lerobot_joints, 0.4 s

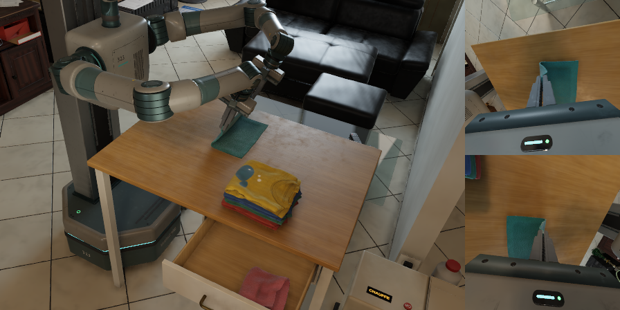R joints 103 18 -97 90 -57 87 -20, 538 -6 868, -33 12 -94, -94 -1 33, 3. L joints 103 44 -97 98 -60 94 -33, 539 219 868, -33 -16 -93, 94 0 -33, 4. Torso joints 516. Base. Camera 1074 -1150 1728, -31 72 -62, 89 45 7
{"right_j1.pos": 103.3, "right_j2.pos": 18.5, "right_j3.pos": -97.3, "right_j4.pos": 90.1, "right_j5.pos": -56.9, "right_j6.pos": 86.9, "right_j7.pos": -19.8, "right_grip.pos": 2, "left_j1.pos": 102.9, "left_j2.pos": 43.6, "left_j3.pos": -96.8, "left_j4.pos": 98.0, "left_j5.pos": -59.6, "left_j6.pos": 94.4, "left_j7.pos": -33.5, "left_grip.pos": 3, "t1.pos": 516.4, "forward.pos": 0.0, "left.pos": 0.0, "turn_left.pos": 0.0}

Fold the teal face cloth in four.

{"right_j1.pos": 97.5, "right_j2.pos": 11.3, "right_j3.pos": -98.7, "right_j4.pos": 68.9, "right_j5.pos": -53.4, "right_j6.pos": 97.8, "right_j7.pos": -31.4, "right_grip.pos": 0, "left_j1.pos": 96.9, "left_j2.pos": 36.3, "left_j3.pos": -97.9, "left_j4.pos": 78.8, "left_j5.pos": -56.0, "left_j6.pos": 101.1, "left_j7.pos": -42.8, "left_grip.pos": 5, "t1.pos": 516.3, "forward.pos": 0.0, "left.pos": 0.0, "turn_left.pos": 0.0}
